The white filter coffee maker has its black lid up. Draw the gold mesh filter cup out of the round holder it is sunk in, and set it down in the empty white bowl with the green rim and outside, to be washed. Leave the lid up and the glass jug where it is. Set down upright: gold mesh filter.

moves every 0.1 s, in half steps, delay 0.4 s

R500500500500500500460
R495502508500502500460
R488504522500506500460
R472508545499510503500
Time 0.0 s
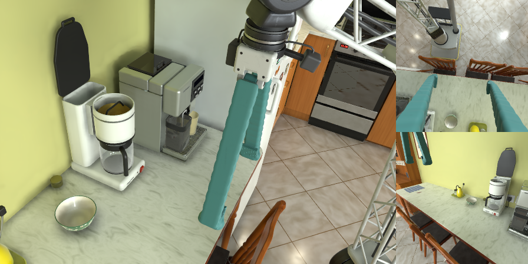C538 R532634379500600500457500410190e641590408

R454512566499516506500
R444516582499522506460
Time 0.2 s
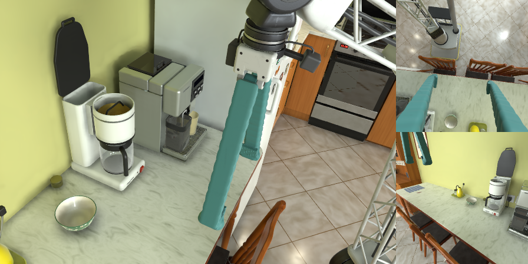C538 R532634379500600500457500410190e641590408

R442518590500528507460
R440518594503532508460
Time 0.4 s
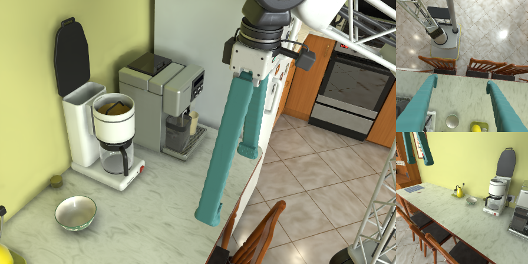C538 R529635383500600499454499411184e640590408

R439514593503534508460
R434514593503534508460
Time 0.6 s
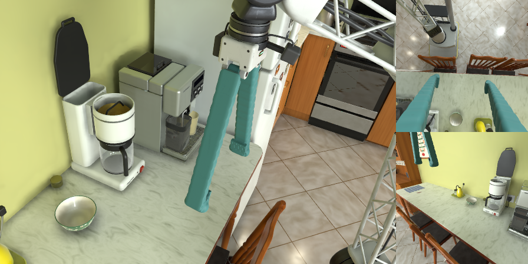C538 R523637392498600498447497415167e638591410

R438512595502534511460
R438512595502534511460
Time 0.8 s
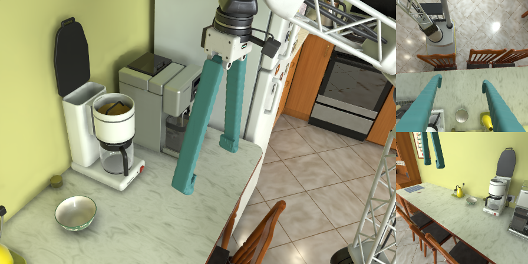C538 R517638401496600497438495422149e636591412

R441514596504534509460
R441518596504534509460
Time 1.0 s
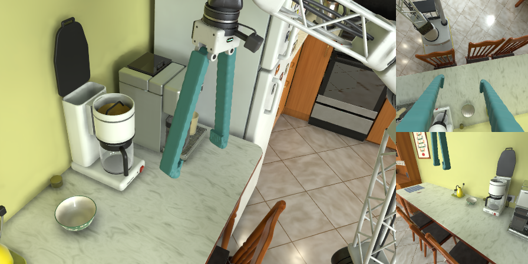C538 R510640411494600497429493430131e632591414

R444518596504534509460
R442518598504534509460
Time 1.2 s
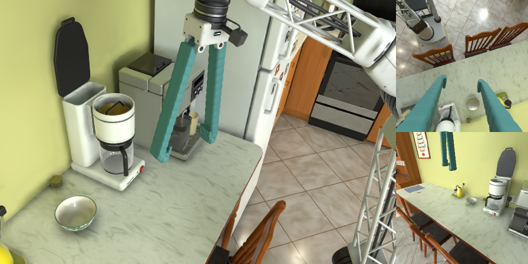C538 R504641421491600496421490440113e629592416

R439516597501534509460
R438514595501534509460
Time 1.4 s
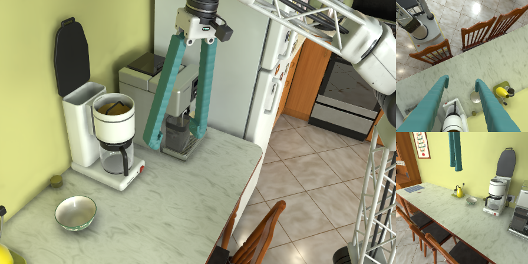C538 R497643431488599497414488450095e626593419

R439516593503534508500
R439516590504534509500
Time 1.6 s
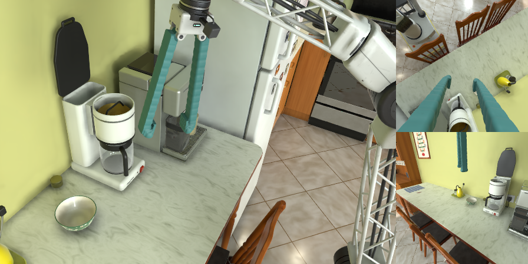C538 R490645444485599499408485464073e622594421

R438514595502534511500
R438514603501534509500
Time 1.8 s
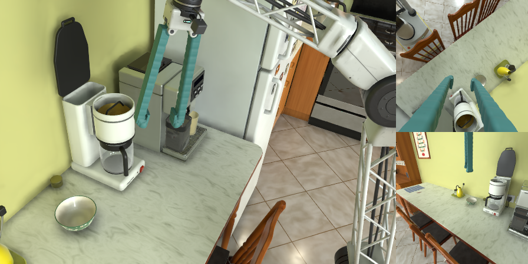C538 R485646452483599499405483472059e617595425

R439518604501536509500
R440522599501536509500
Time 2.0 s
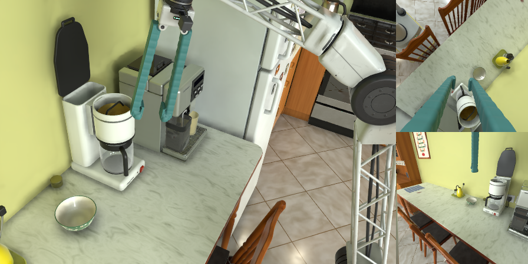C538 R478648461481598501403481484041e612597428

R440522591501534509500
R438530588501532509500
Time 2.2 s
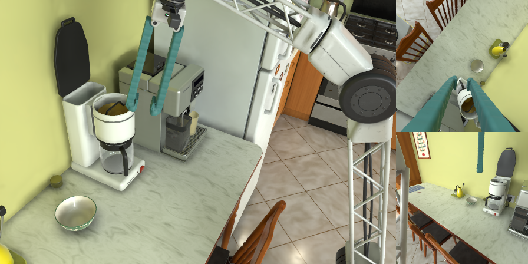C538 R472649472478598503402479496037e607599432

R440534587503532508500
R445540581503530508500
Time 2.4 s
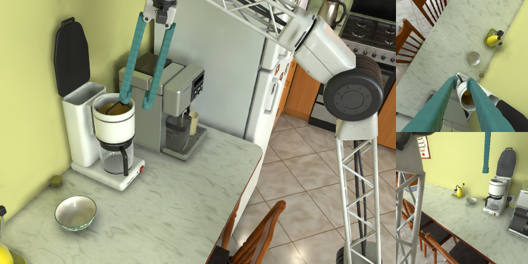C538 R466652483477597505403476509037e601602437

R448550570503526508500
R463546553502520506500
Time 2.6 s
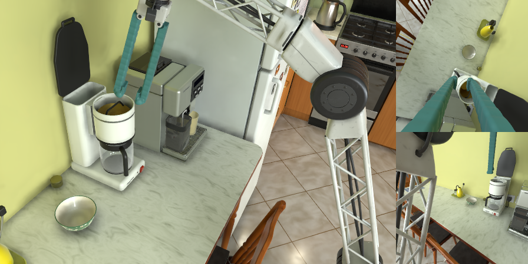C538 R459655492475597507406474521037e595605441

R475538528502512506500
R488526510502506503500
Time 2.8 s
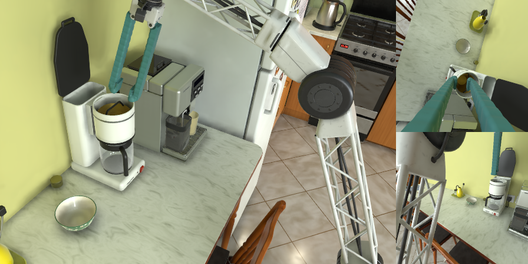C538 R453659501474596509409473531037e590608444

hold
hold
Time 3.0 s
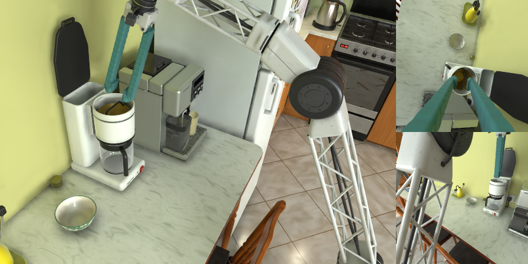C538 R449664507474596511412471538037e587610447

hold
R500502500501500502489
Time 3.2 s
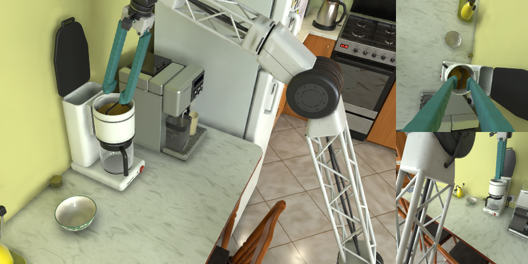C538 R447668508473596512413470540037e587609447

R498510501
R496520501
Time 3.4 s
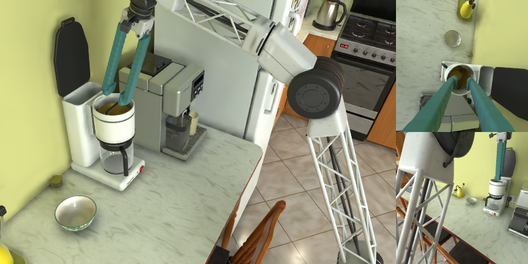C538 R447668508473595513414470540037e588609446

R488534500
R487544502
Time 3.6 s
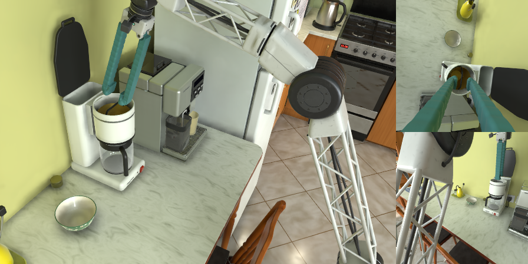C538 R447668508473595513414470540037e588609446

R487544502
R489540502500500500473
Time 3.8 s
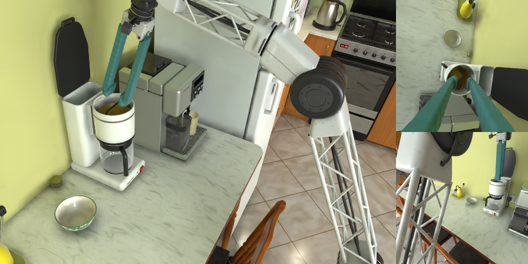C538 R446670508472595513414469540035e589608446

R491530501
R496522501
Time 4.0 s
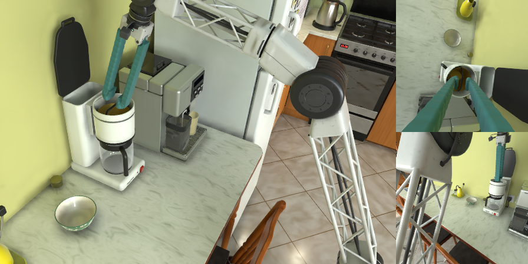C538 R445675509472595513414470540026e588609446

R500510500
hold
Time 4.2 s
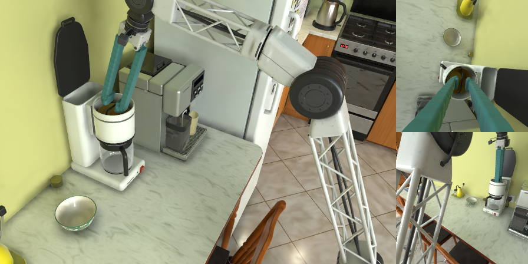C538 R444679509472595513414470540022e588609446

hold
R500488500
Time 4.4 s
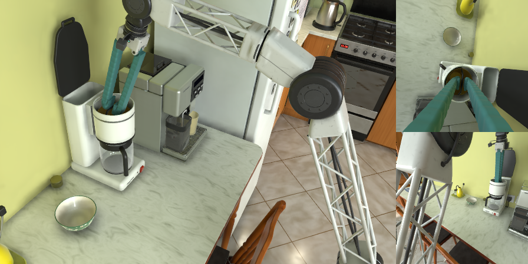C538 R443682509473595513414470540003e588609446

R498470501
R499444503
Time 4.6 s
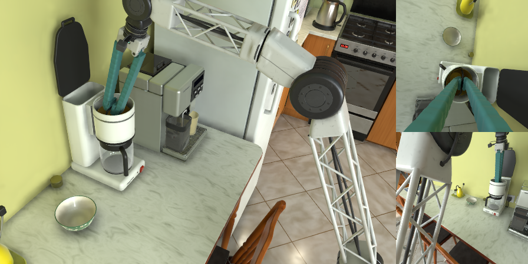C538 R443682509472595513414469540002e588608445

R501426502
R500410500
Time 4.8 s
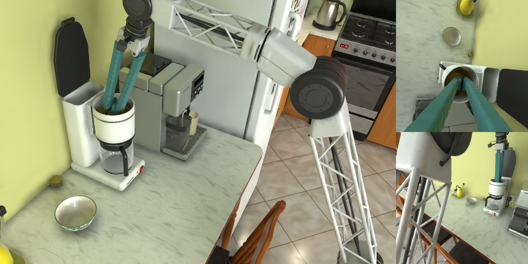C538 R443681509472595513414470540001e588609445

R496404498
R496408498
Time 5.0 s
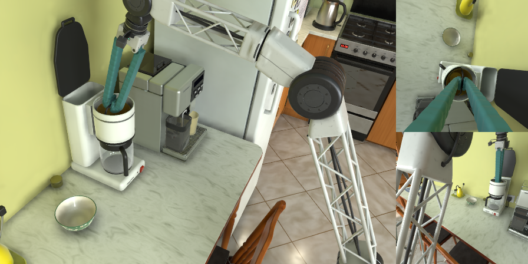C538 R443676509472595513414469540001e587609446

R499418498
R501438497
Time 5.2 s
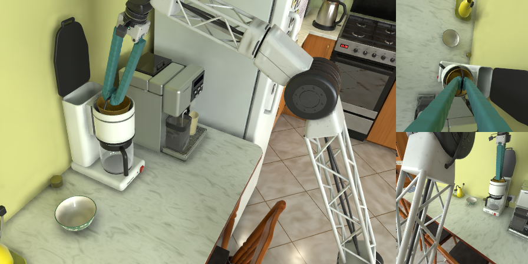C538 R443664509472595513414469540001e584611448

R499462498
R500484500
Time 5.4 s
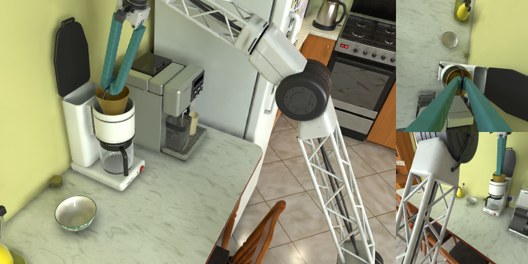C538 R443656509472595513414469540001e578615450

hold
hold
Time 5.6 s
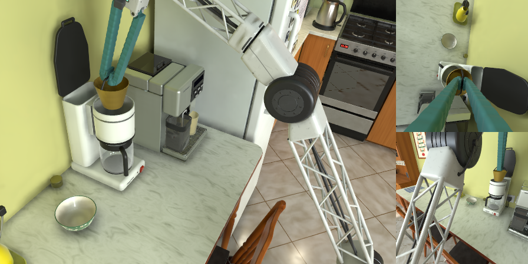C538 R443648508472595513414469540001e572619452

R500500500
R499498498
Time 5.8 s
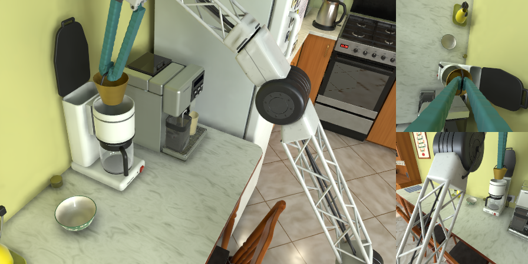C538 R443647508472595513414469540001e569621453

R495500489
R489502476
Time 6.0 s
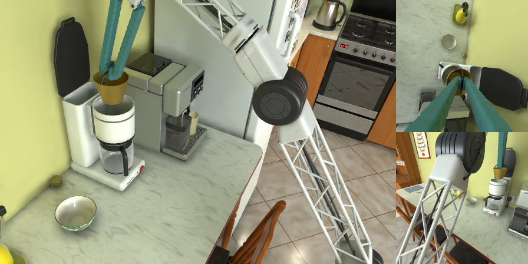C538 R443647508472595513414470540001e568622454

R482500454
R475500433
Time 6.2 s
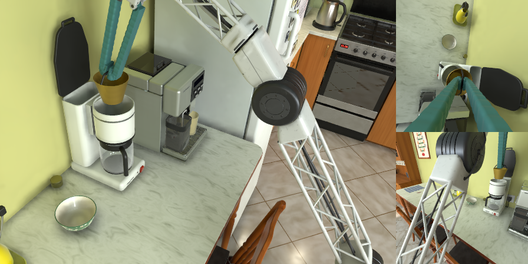C538 R443646508472595513414469540001e568622454

R470500414
R467502405
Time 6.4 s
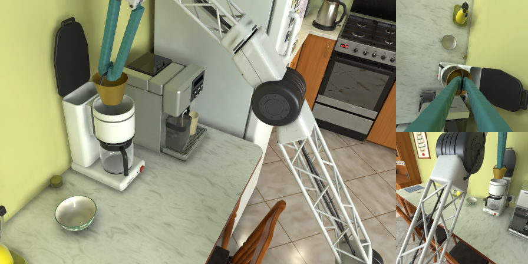C538 R441647505472595513414470540001e567622453

R464506401
R464512404
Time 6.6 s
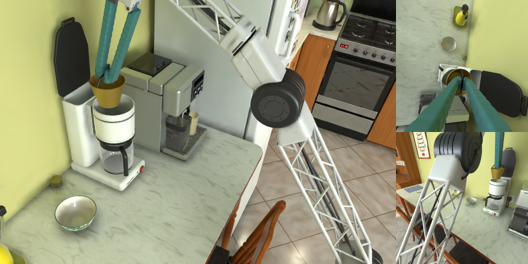C538 R439647499473595513414470540001e566622449

R463526407
R464540411
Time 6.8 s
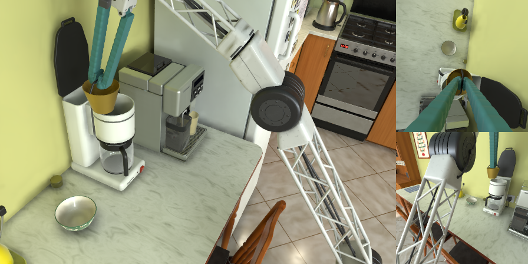C538 R435647487473595514414469540001e565622444

R468554418
R474566424
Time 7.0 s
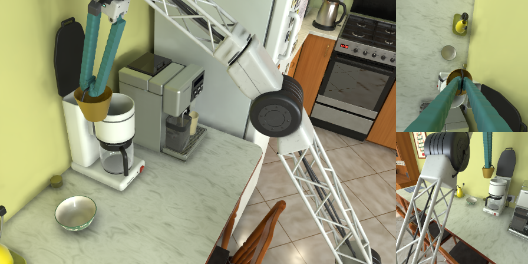C538 R432648479473595514414469540001e563622438

R480574432
R481582441
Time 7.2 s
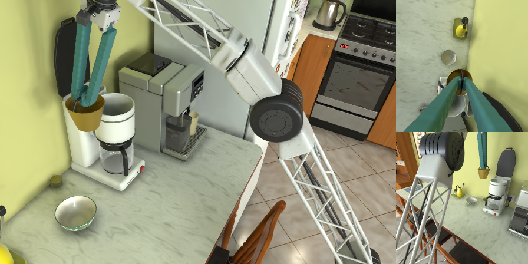C538 R428653469473595514414470540001e563621433

R486592452
R490596459
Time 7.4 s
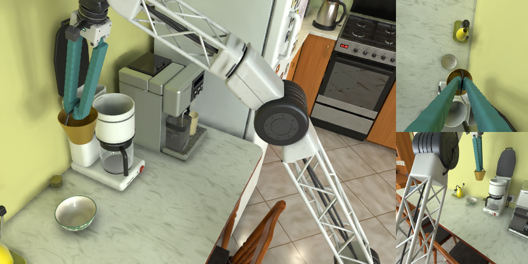C538 R425660461474595514414470540001e566619429

R493600471
R493600478
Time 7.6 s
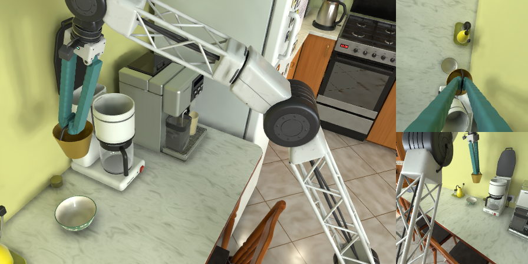C538 R423668455473595514414470540001e570616425

R494602487
R498602494
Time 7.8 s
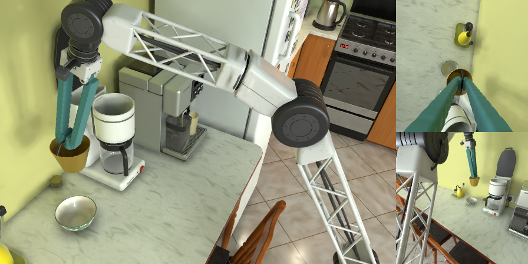C538 R421682449473595514414470540001e574613423

R502594499
R502580499498500501500
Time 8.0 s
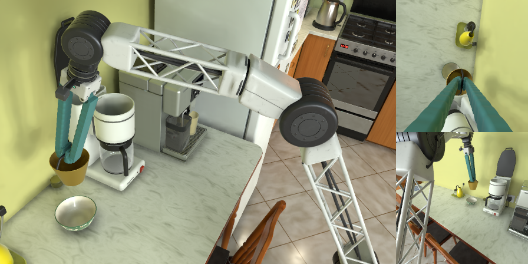C538 R420693447473595514414469540001e576612421

R502558499
R501538497
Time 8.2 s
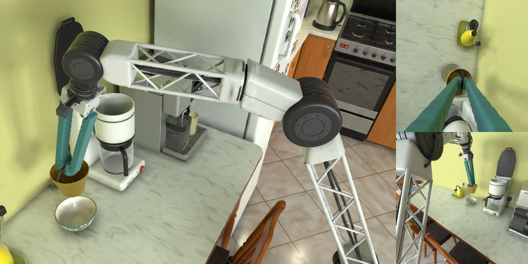C538 R420704447473595513414470540001e577611421

R501518497
R500506500
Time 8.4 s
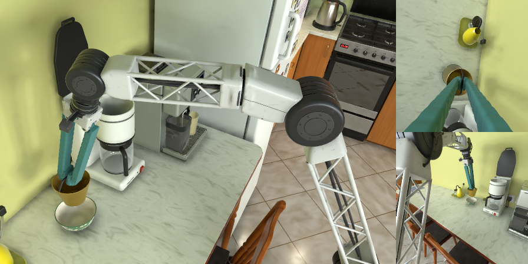C538 R420710447472595513414469540001e578611421

hold
hold
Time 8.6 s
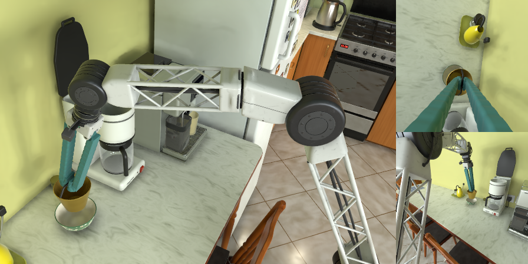C538 R420714446472595513414469540001e578610421

R501512497
R501530494
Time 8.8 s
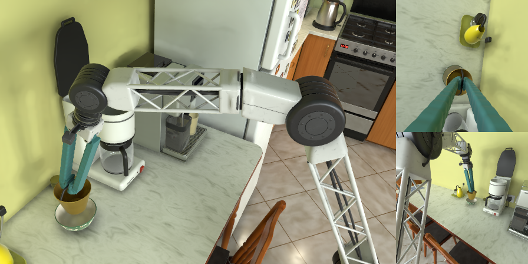C538 R420715446472595513414469540001e578611421

R501550494
R501558494
